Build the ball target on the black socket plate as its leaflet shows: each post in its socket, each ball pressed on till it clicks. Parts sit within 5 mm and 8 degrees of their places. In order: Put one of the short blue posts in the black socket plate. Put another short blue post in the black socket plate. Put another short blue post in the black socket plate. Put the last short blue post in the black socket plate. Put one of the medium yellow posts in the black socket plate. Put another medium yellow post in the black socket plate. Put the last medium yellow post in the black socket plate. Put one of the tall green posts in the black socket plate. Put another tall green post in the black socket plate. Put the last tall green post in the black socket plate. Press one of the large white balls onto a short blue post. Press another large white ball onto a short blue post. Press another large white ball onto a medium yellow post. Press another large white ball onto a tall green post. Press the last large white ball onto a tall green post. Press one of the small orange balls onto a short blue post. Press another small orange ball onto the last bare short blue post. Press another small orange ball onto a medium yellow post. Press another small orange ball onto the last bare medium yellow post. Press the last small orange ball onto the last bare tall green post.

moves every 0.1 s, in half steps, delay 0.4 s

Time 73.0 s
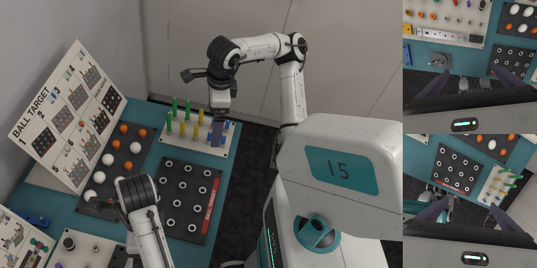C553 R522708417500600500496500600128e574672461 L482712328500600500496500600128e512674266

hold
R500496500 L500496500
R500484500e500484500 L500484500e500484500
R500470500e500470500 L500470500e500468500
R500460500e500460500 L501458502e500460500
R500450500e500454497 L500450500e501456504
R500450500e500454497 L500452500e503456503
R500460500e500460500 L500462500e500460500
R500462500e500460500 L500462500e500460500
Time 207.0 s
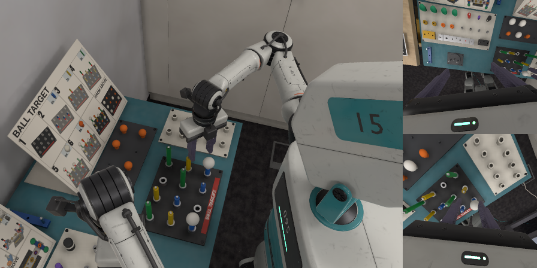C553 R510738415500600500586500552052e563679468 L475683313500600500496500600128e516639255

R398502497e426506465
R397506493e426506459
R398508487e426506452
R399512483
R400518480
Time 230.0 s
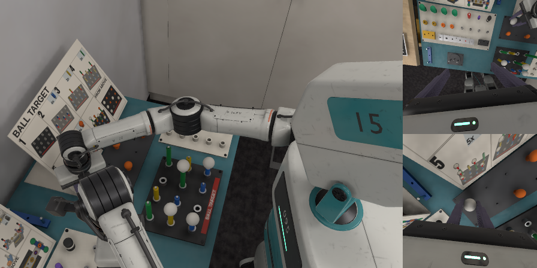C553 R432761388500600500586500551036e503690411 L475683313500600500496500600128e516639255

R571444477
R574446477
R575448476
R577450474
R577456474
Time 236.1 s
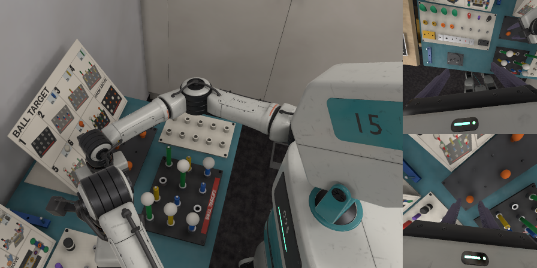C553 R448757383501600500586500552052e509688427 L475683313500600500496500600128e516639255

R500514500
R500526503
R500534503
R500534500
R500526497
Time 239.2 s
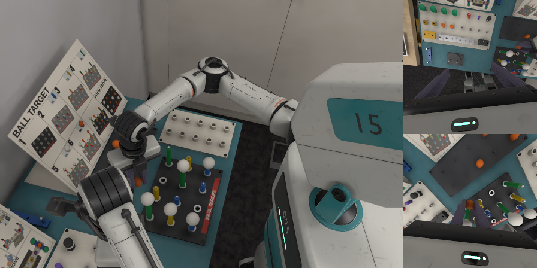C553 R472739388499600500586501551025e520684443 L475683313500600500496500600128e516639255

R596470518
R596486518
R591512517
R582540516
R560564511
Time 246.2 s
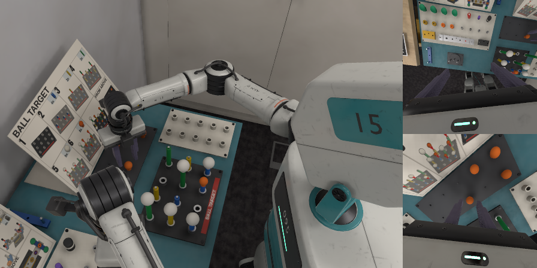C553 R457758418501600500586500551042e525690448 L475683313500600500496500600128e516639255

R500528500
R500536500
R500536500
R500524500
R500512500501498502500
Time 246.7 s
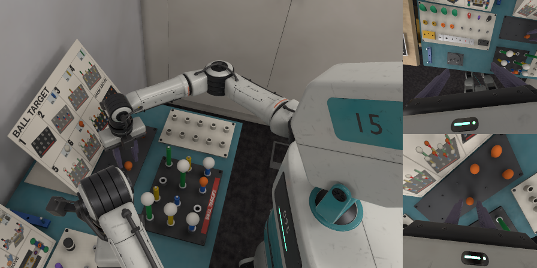C553 R457761418500600500586500551042e525691448 L475683313500600500496500600128e516639255

R500506500
hold
hold
hold
R500498500500500500460
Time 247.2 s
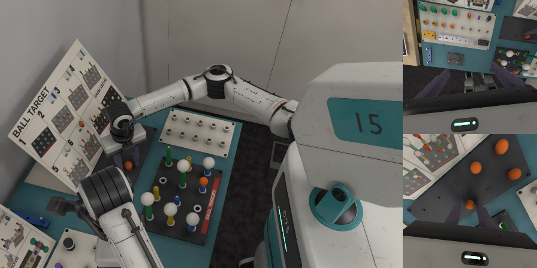C553 R457768418500600500585500552042e525694447 L475683313500600500496500600128e516639255

R500498500500500500460
R500500500500500500460
R500500500500500500470
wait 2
R500494500
R500484500
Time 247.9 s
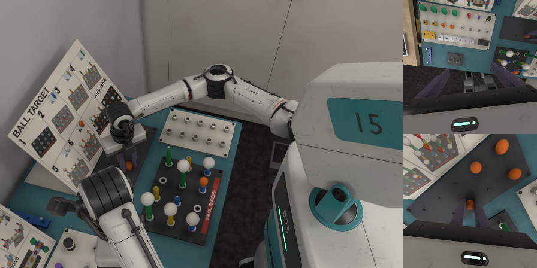C553 R457767418500600501585500552025e525694447 L475683313500600500496500600128e516639255

R505468496
R512454490
R527444479
R541440467
R553442457499502498500
R562444450e517476517
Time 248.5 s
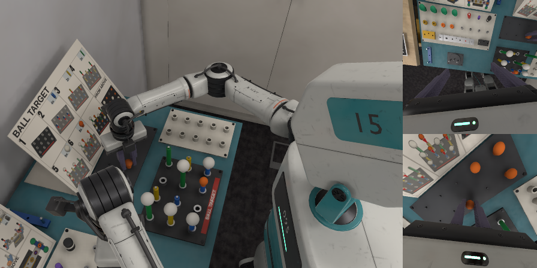C553 R458762417500600501585500552025e526692448 L475683313500600500496500600128e516639255

R570452447
R575458443
R575464440
R576472439
R575484440
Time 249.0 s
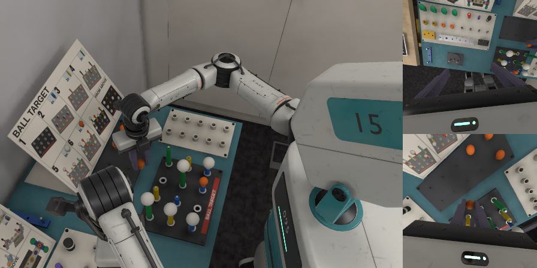C553 R473745405499600500586501551025e530686453 L475683313500600500496500600128e516639255

R572498442
R556518455
R534538472
R514542486
R505534496
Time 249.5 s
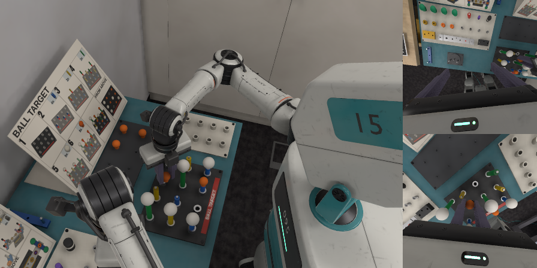C553 R493739388499600501586500551025e530685453 L475683313500600500496500600128e516639255

R502524499
R500514500
R500506500
hold
hold
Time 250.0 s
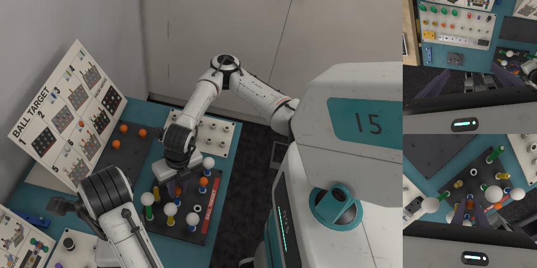C553 R498748385500600500586500551025e529688452 L475683313500600500496500600128e516639255

R500502500
R500506500
R500510500
R498510501
R500508503
R501508502
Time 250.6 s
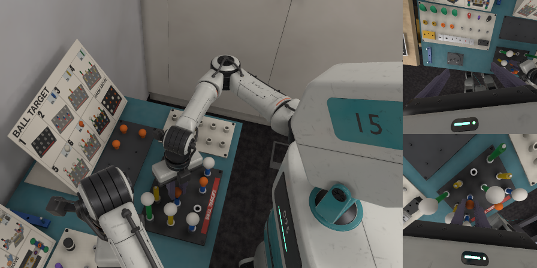C553 R498750384500600500586500551025e530689452 L475683313500600500496500600128e516639255

R502510499
R500510500
R500510500
R500508500
R499508498
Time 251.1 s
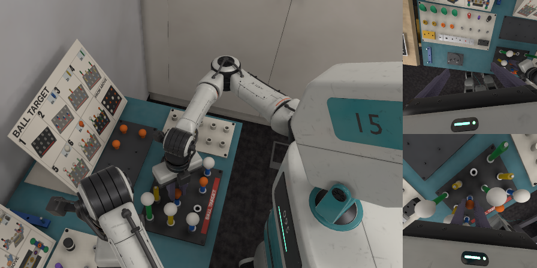C553 R498752385500600500586500551025e530690452 L475683313500600500496500600128e516639255

R499512498
hold
R500514500
hold
hold
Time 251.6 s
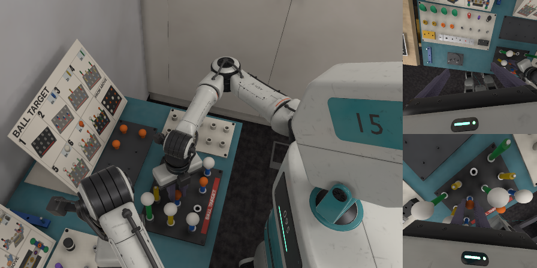C553 R498754385500600501586500551025e530691452 L475682313500600500496500600128e516639255

R498500501500500500500
hold
hold
hold
R500502500500500500517
hold
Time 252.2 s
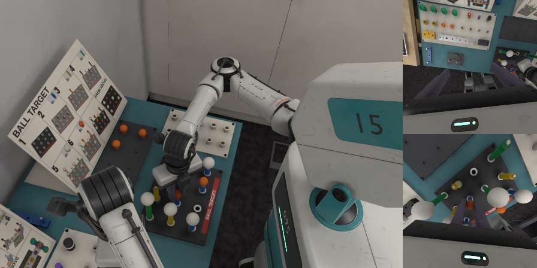C553 R498754385500600500586500551025e530691452 L475683313500600500496500600128e516639255

hold
hold
hold
R500494500
R500490500
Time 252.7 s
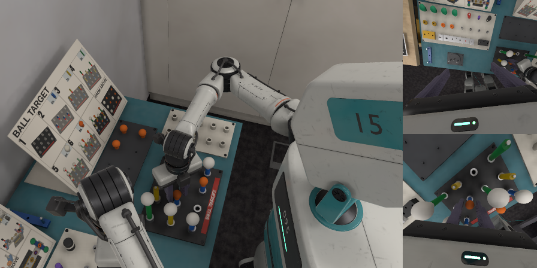C553 R498754385500600500586500551042e530691452 L475683313500600500496500600128e516639255

R500472500
R500452500
R502432499
R502418499
R495412509
R488412523e501456504
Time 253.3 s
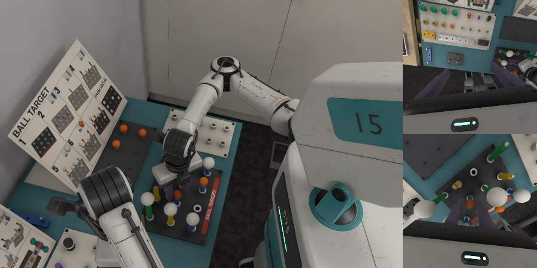C553 R498749385500600500586500551042e530689452 L475683313500600500496500600128e516639255

R478430546e519454518 Le500496500
R467456568e534470527
R460484581
R456504586500500500500
R456520586
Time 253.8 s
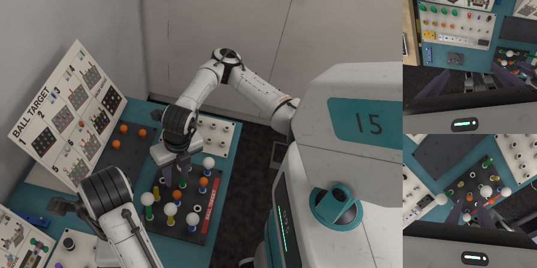C553 R497729387500600500586500551042e529681452 L475683313500600500496500600128e516639255

R458530585
R458536582
R460542581
R461546580
R462550577
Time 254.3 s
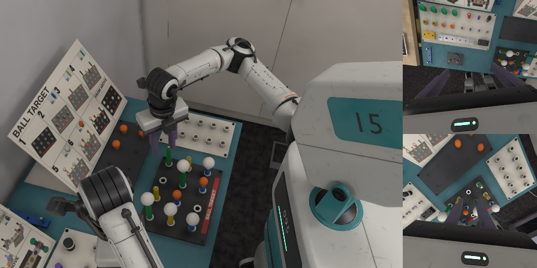C553 R486725409500600499586500551042e538678459 L475683313500600500496500600128e516639255

R462552574
R461556573
R464558567
R469556561
R475552548
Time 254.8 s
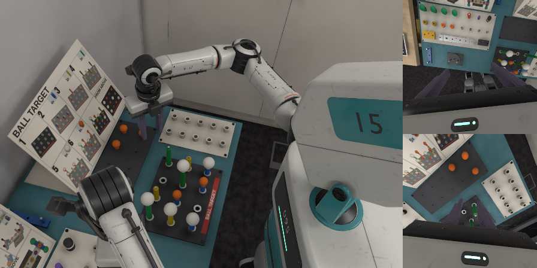C553 R476736431501600499586500551042e543681461 L475683313500600500496500600128e516639255

R480548536
R486540521
R493530508
R498518501
R500510500
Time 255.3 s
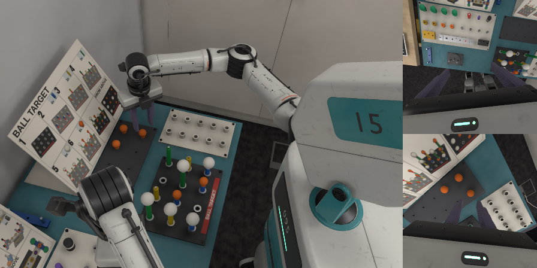C553 R467751449501600499586500551042e541685460 L475683313500600500496500600128e516639255

R500506500
hold
hold
R500512500
R500526497
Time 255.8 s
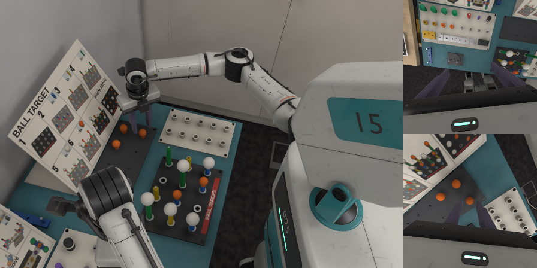C553 R465759452500600500586500551042e540687459 L475683313500600500496500600128e516639255

R500534497
R500534500
R500524500
R500514500
hold
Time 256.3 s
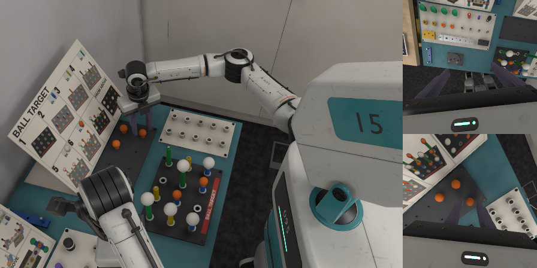C553 R465763451500600500586500551042e540689459 L475683313500600500496500600128e516639255

hold
hold
R500498500500498500460
R500500500500498500460
R500500500500500500460
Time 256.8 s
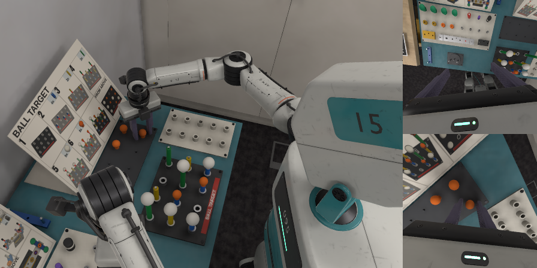C553 R465767451500600500586500551042e539690458 L475683313500600500496500600128e516639255

hold
R500500500500500500470
hold
R500494500
R500482500
